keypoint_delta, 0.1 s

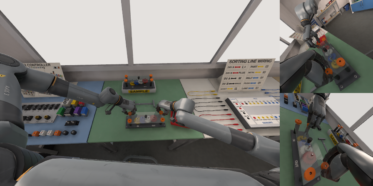R 151 604 309, 0 100 0, -66 0 75, 22, tips 15 26 123, 25 64 124, 6 64 125, -14 43 57. L -71 605 304, 0 100 2, -100 0 -3, 18, tips 22 -28 123, 25 -65 125, 6 -60 124, -14 -43 56. Base. Camera 1505, 0 78 62, 100 0 0

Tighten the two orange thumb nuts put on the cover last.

R501500500503500497497500504t501499500i500502500m500502500r500500500 L500500499516500504484500495t499469488i499516495m500512494r500500500 B500500500
